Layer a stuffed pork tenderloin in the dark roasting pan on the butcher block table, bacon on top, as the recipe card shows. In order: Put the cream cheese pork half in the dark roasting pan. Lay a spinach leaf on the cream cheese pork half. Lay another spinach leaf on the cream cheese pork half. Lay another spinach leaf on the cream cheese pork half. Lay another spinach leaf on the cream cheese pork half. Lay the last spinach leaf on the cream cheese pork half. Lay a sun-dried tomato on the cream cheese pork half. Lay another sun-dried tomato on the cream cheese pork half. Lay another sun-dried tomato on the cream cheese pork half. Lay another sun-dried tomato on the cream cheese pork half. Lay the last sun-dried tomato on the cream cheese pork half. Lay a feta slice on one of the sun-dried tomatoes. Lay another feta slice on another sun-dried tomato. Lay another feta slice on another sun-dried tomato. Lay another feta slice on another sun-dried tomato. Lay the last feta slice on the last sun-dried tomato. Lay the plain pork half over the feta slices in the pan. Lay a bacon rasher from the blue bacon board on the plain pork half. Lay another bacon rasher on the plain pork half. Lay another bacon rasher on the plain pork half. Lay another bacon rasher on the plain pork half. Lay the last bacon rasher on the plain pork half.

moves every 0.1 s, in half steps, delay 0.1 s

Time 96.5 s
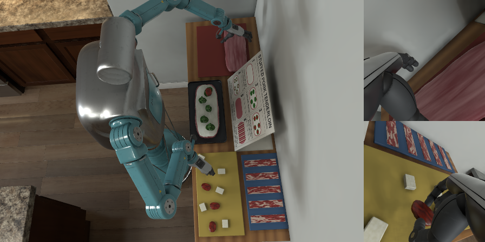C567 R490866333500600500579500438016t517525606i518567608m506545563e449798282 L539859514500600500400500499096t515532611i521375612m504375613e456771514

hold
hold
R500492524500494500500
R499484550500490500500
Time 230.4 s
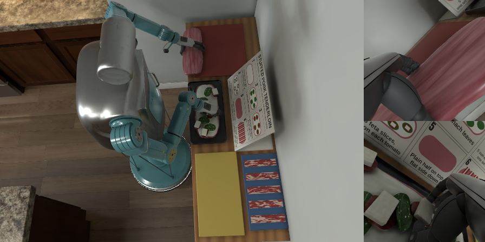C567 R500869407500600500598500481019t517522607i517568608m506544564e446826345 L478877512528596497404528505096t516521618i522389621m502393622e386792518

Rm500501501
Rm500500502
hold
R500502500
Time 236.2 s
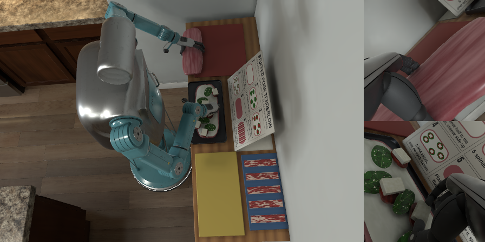C567 R500867408501600499584500555019t517523607i517569608m506545563e457820324 L478877512528596497404528505096t516521618i522389621m502393622e385792518

R500500498500442502500
R500500500502442502500
R502500500502450500500
R502500498500462500500
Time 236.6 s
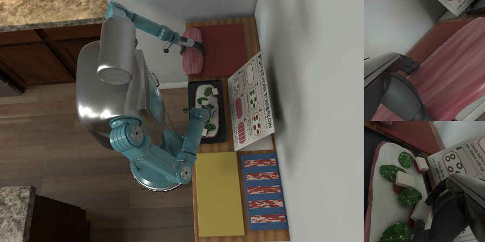C567 R500867408501600500555500584019t517523607i517569608m506545563e466813318 L478877512528596497404528505096t516521618i522389621m502393622e385792518

R502502498500476502500
R506504498
R506504500
R502504500
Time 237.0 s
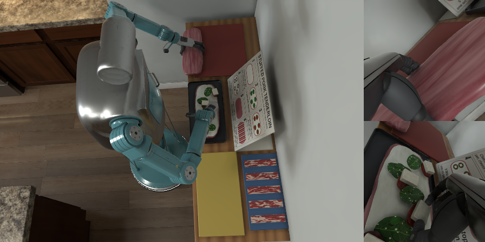C567 R501868407500600500546500589019t517523607i517569608m506545563e468811317 L478877512528596497404528505096t516521618i522389621m502393622e385792518

R500504500500500500500
R500504500
R500502500
hold
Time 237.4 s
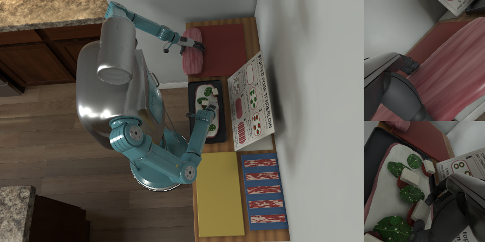C567 R501869408500600500545500589019t517523607i517569608m506545563e469811317 L478877512528596497404528505096t516521618i522389621m502393622e385792518

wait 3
R500502498
hold
hold
Ri501493497
R498500498t500502499i500497499
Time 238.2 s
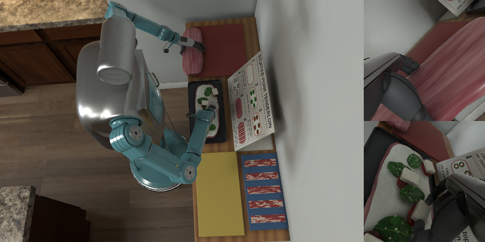C567 R501869407500600500545500589019t517523607i517569608m506545563e468811317 L478877512528596497404528505096t516521618i522389621m502393622e385792518

Rt500499500i500500501
Ri500501500
Rt500498500i500502500
Rt500497500i500502500
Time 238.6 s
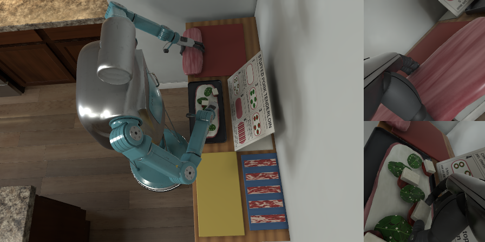C567 R501869407500600500546500589021t517522607i517570609m506545563e468811317 L478877512528596497404528505096t516521618i522389621m502393622e385792518

Rt500496500i500503500
Rt499497500i499504500m500500501
Rt499499500m500499506
Rm500498507
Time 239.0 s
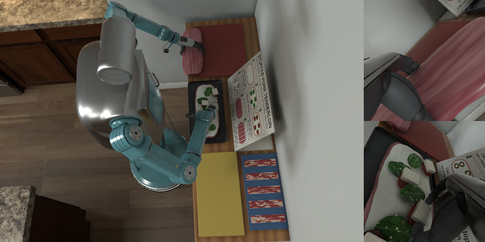C567 R501869407500600500546500589027t517518607i516575608m506545563e468811317 L478877512528596497404528505096t516521618i522389621m502393622e385792518

Rm500499507
Rm500500506
Ri500500499
R500496500
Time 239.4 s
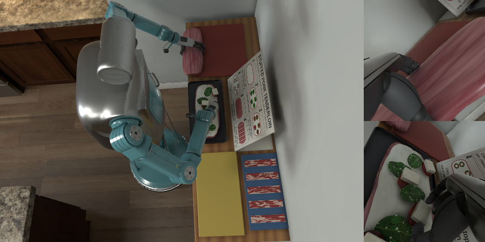C567 R501869407500600500546500589026t516518607i516576608m506543572e468811317 L478877512528596497404528505096t516521618i522389621m502393622e385792518

R500492500
R496486498m500500501
R490482498
R490484500500508500500
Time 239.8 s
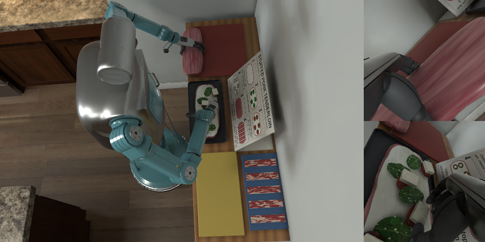C567 R501867407500600500546500589026t516518607i516575607m506543574e469811317 L478877512528596497404528505096t516521618i522389621m502393622e385792518

R496492500500522500500
R498498500500540500500
R498498500500556500500
R500500500500566500500e457536533
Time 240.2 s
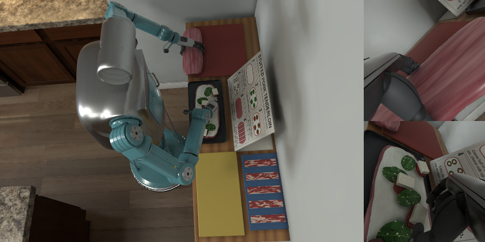C567 R499865407500600500563500578026t516518607i516576607m506543574e463816319 L478877512528596497404528505096t516521618i522389621m502393622e385792518

R500500502500568498500
R500500500500570498500
R500500500500570500500
R500500500498570500500
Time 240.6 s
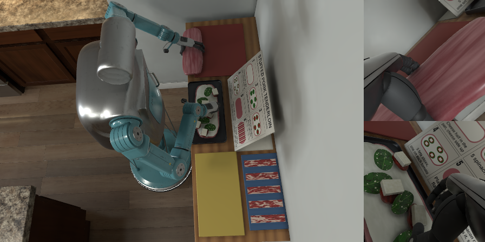C567 R499865407500600501593500537026t516518607i516576607m506543574e453823329 L478877512528596497404528505096t516521618i522389621m502393622e386792518

R498500500498568498500e471516568
R498500500498568498500
R500500500498568500500
R500500500498560500500e491498562
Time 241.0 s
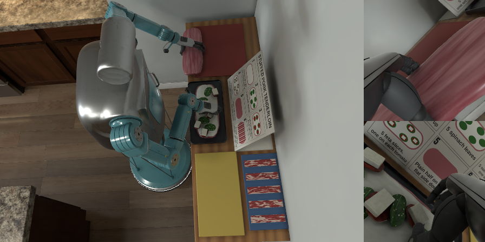C567 R499865407500600500600500494026t516518607i516576607m506543574e449825340 L478877512528596497404528505096t516521618i522389621m502393622e386792518

R500500500500546500500e507492542
R500506500500528500500e514492520
R500516498
R500522500e510496496
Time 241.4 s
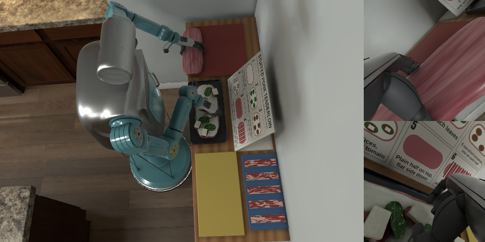C567 R499866407500600500592500460026t516518607i516576607m506543574e449824349 L478877512528596497404528505096t516521618i522389621m502393622e385792518

R498526500500500500500e512496494
R500522498e508498496
R500518498e502500498
R500510500
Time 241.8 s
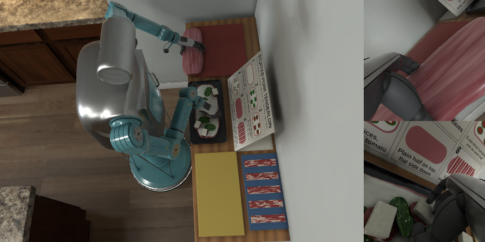C567 R499871407500600500591500459026t516518607i516576607m506543574e450824348 L478877512528596497404528505096t516521618i522389621m502393622e385792518

hold
hold
hold
Rt500503499i500497500
Rt501505499i501495500
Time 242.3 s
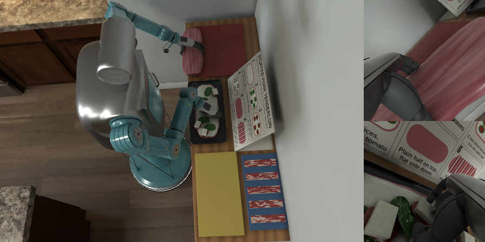C567 R500871407500600500591500459026t516518607i516575607m506543573e450824348 L478877512528596497404528505096t516521618i522389621m502393622e386792518

Rt501505500
Ri500495500
Ri500495500
hold
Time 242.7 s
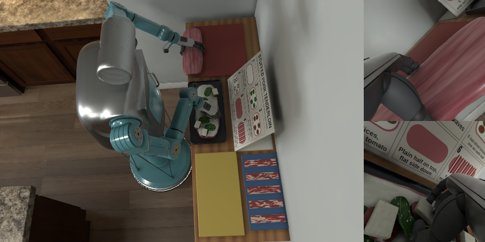C567 R500871407500600500591500459019t517523606i517570607m506543573e450824348 L478877512528596497404528505096t516521618i522389621m502393622e386792518

Rt499498500
Rt500501499
Rt500503499i501496499m500500498
Rm500500497
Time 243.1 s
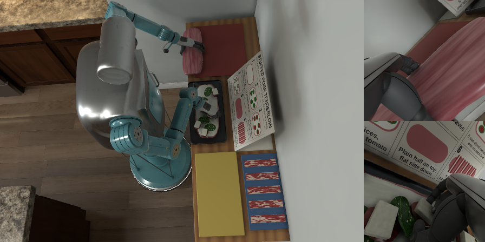C567 R500871407500600500591500459017t517523606i517567608m506543573e451824348 L478877512528596497404528505096t516521618i522389621m502393622e386792518

Rt500503499m500500497
Rt500503499m500500497
Rt500503499i500495499m500500497
Rt500504499
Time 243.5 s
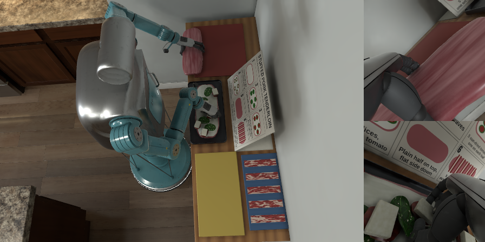C567 R499871407500600500591500459016t517525606i517568608m506543569e450824348 L478877512528596497404528505096t516521618i522389621m502393622e386792518

Ri501494498m500500497
R500500498t500505499i501493498
R500494498
R500484500m500501498
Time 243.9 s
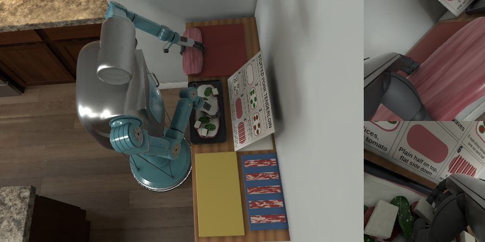C567 R499871407500600500591500459016t517525607i517567608m507543566e451824348 L478877512528596497404528505096t516521618i522389621m502393622e386792518

R500476500
R500472500
R500476498t500506497i501493497m500501498
R500486500
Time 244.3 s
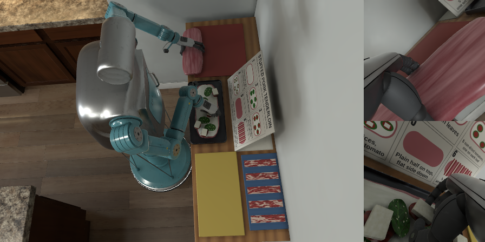C567 R499866407500600500591500459016t517525607i517567608m506545564e451824348 L478877512528596497404528505096t516521618i522389621m502393622e386792518

hold
hold
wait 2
R500498498500498500500
R500496496500484500500
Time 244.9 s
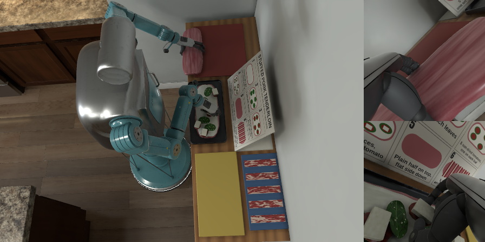C567 R500865407500600500591500460016t517525607i517567608m507545563e451823348 L478877512528596497404528505096t516521618i522389621m502393622e386792518

R500496492500470500500
R500496488500464500500
R500496488500464500500
R500498490500462500500e517494450
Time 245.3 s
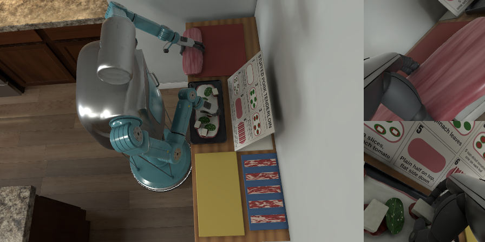C567 R500864406500600500597500476016t517525607i517567608m507545563e452824342 L478877512528596497404528505096t516521618i522389621m502393622e386792518

R500498490500462500500e519490448
R500498488500464500500
R500498488500464500500
R500498488502462500500
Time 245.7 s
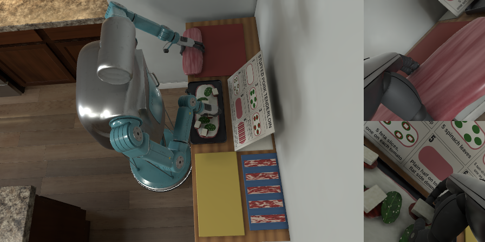C567 R500864403500600499600500507016t517525607i517567608m507545563e456822329 L478877512528596497404528505096t516521618i522389621m502393622e386792518

R500498488502462500500
R500500488500464500500
R500500488500464502500
R500500488500464502500
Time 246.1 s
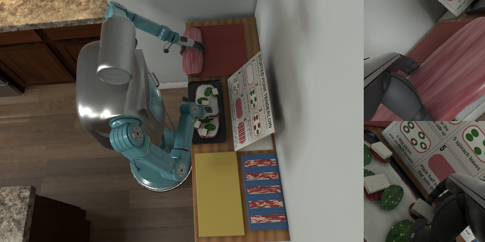C567 R500864401500600500594500534016t517525607i517567608m507545563e459818320 L478877512528596497404528505096t516521618i522389621m502393622e386792518

R502500488500464500500e523474458
R502500488502462500500
R502498488502462500500
R500498488500464500500
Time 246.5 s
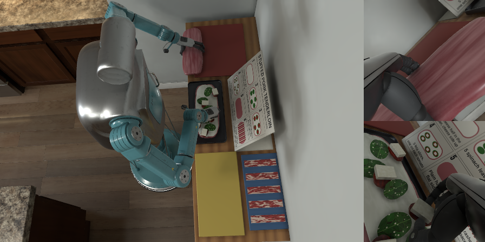C567 R500864399500600500581500559016t517525607i517567608m507545563e463813312 L478877512528596497404528505096t516521618i522389621m502393622e385792518

R500500488500464500500
R500502488500462502500
R500502488500462502500
R500500488500462500500
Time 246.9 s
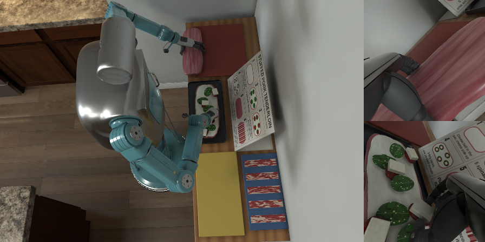C567 R500864396500600500562500578016t517525607i517567608m507545563e468807306 L478877512528596497404528505096t516521618i522389621m502393622e386792518

R502500488500464500500
R502500488500464502500
R500500488500464502500
R500500488500462500500
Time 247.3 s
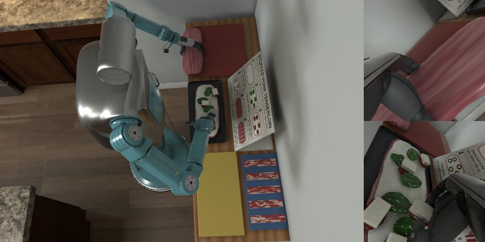C567 R500864394500600500542500591016t517525607i517567608m507545563e471802304 L478877512528596497404528505096t516521618i522389621m502393622e386792518

R500500488500462500500
R502500490500462500500
R502500490500464502500e526470504
R500510490500472502500e518480506
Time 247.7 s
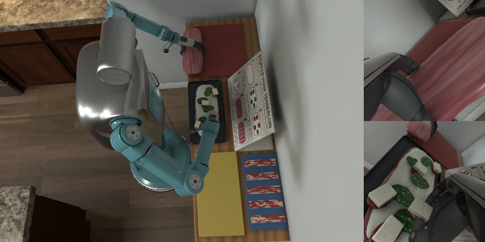C567 R501864392501600500512500599016t517525607i517567608m507545563e478793303 L478877512528596497404528505096t516521618i522389621m502393622e385792518

R500520492500482500500
R498526494
R498524498
R500516500
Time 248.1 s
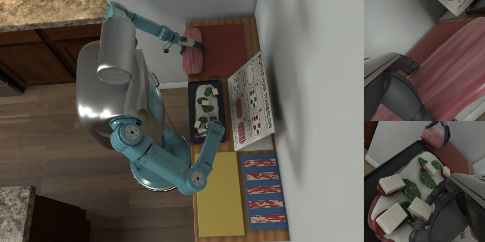C567 R501868390500600500501500600016t517525607i517567608m507545563e478794305 L478877512528596497404528505096t516521618i522389621m502393622e386792518

R500506500500498500500
hold
hold
R502502500
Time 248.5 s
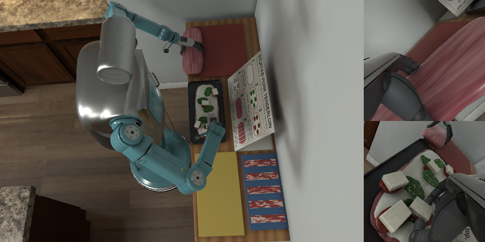C567 R501870390500600500500500600016t517525607i517567608m507545563e478794305 L478877512528596497404528505096t516521618i522389621m502393622e386792518

R502504500
R502504500
R500504500
R500504500
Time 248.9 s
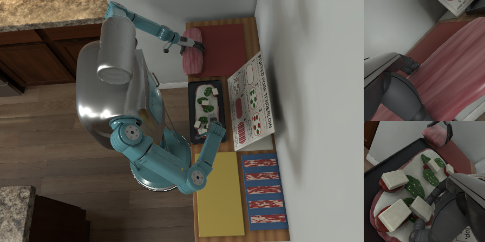C567 R501870390500600500500500600016t517525607i517567608m507545563e478795306 L478877512528596497404528505096t516521618i522389621m502393622e386792518

R498504498
hold
hold
hold
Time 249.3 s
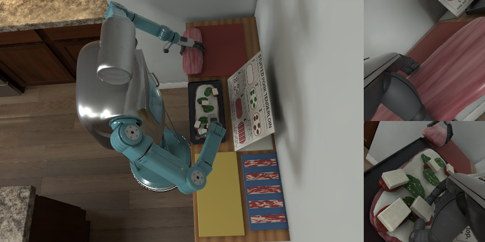C567 R501870390500600500500500600016t517525607i517567608m507545563e478795306 L478877512528596497404528505096t516521618i522389621m502393622e386792518

R498500500
R496498500
R494496502
R494498502
